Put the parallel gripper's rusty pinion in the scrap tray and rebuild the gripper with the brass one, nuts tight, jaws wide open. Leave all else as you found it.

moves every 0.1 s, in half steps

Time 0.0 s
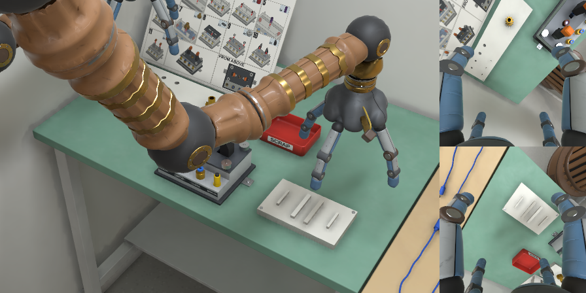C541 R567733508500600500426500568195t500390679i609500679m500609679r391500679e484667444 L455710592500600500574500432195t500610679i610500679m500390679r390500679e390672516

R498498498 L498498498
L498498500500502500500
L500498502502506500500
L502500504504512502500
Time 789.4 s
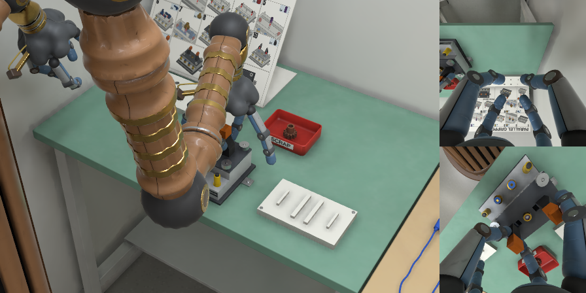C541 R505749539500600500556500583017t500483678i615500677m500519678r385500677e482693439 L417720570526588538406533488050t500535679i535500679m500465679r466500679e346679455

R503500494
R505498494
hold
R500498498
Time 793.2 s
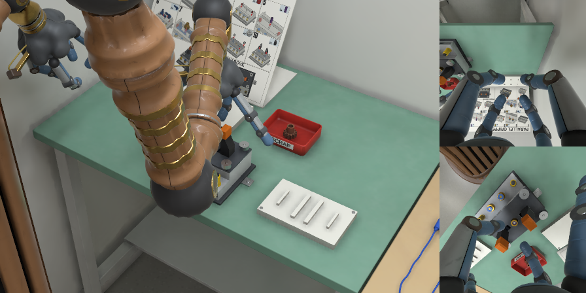C541 R497742545500600500556500583052t500464679i646500658m500536678r354500657e485691444 L417720570526588538406533488050t500535679i535500679m500465679r466500679e346679455

R498500500t500505500m500496500
R494502503
R491502505t500505500m500496500
R489502505t500505500m500496500
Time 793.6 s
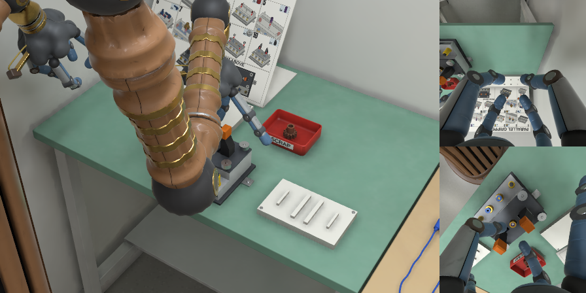C541 R496742546500600500556500583042t500470679i646500658m500532679r354500657e486691444 L417720570526588538406533488050t500535679i535500679m500465679r466500679e346679455

R489500505t500505500m500496500
R489498505t500505500m500496500
R492498503t500505500m500496500
R492500503t500505500m500496500
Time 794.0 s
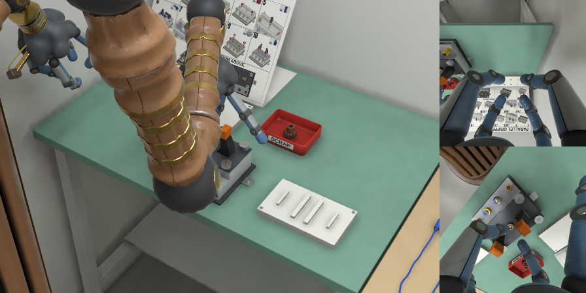C541 R494743548500600500556500583031t500476679i646500658m500527679r354500657e486691445 L417720570526588538406533488050t500535679i535500679m500465679r466500679e346679455

R492498501t500505500m500495500
R496498500t500505500m500495500
R498498500t500505500m500495500
Rt500505500m500495500
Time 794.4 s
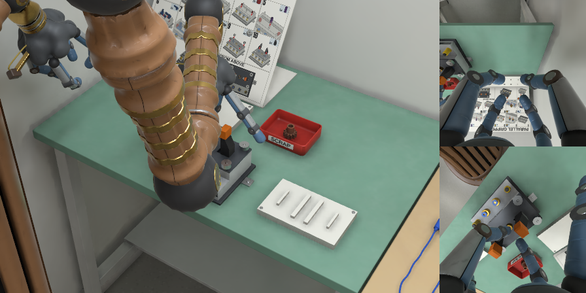C541 R493742548500600500556500583019t500483679i646500658m500522679r354500657e486691446 L417720570526588538406533488050t500535679i535500679m500465679r466500679e346679455

Rt500505500m500495500
Rt500505500m500495500
Rt500505500m500495500
Rt500505500m500495500
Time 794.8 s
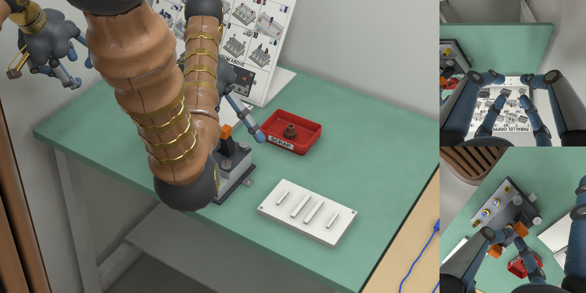C541 R493743548500600500556500583009t500488679i646500658m500517679r354500657e486691446 L417720570526588538406533488050t500535679i535500679m500465679r466500679e346679455

Rt500505500m500494500
Rt500504500m500494500
R498498498m500494500
R496498498m500494499
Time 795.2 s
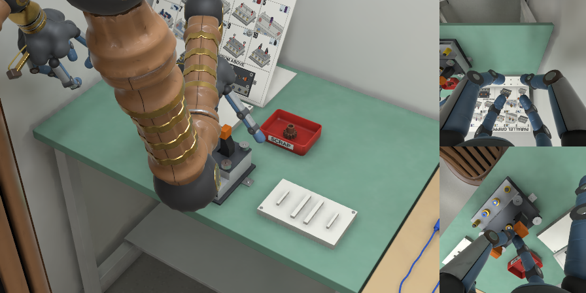C541 R493742548500600500556500583000t500493680i646500658m500511680r354500657e486691446 L417720570526588538406533488050t500535679i535500679m500465679r466500679e346679455

R494500499t500505497m500493496r502500501
R494500501t500513492i497500503m500482488r505500504
Rt500521486i493500506m500471478r508500506
R496498500t500525482i491500508m500465472r508500506
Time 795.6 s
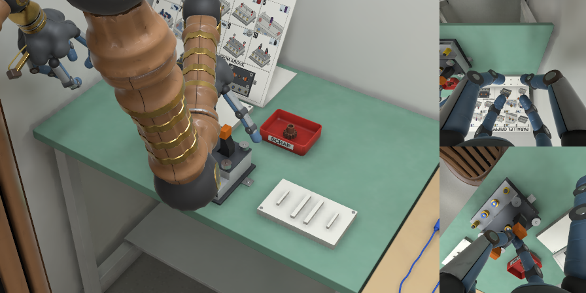C541 R492743549500600500556500583000t500495678i641500662m500508678r360500662e487691446 L417720570526588538406533488050t500535679i535500679m500465679r466500679e346679455

Ri492500506r508500506
R496498500i492500506r508500506
Ri494500505r508500505
R496500500r508500505
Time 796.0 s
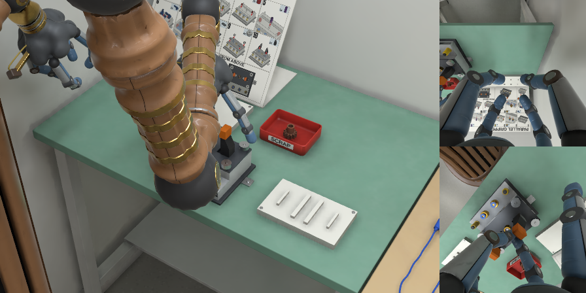C541 R491742549500600500556500583000t500495678i630500670m500508678r370500669e487690447 L417720570526588538406533488050t500535679i535500679m500465679r466500679e346679455

R496500500t500518488i499500501m500473481r508500505
Rt500513493i496500503m500481488r508500505
R496498500t500511494m500483490r509500504
Ri499500501r509500504
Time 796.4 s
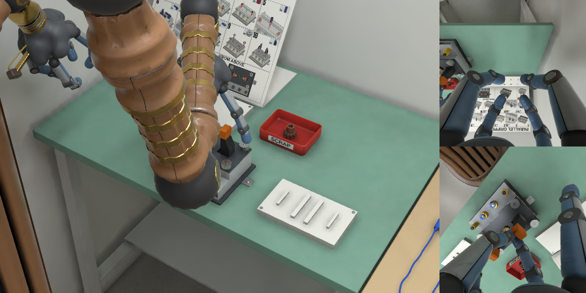C541 R490743549500600500556500583000t500495679i627500672m500509679r378500674e487690447 L417720570526588538406533488050t500535679i535500679m500465679r466500679e346679455

R496500500r507500503
Ri503500498
R496498500
Rt500514491m500479486
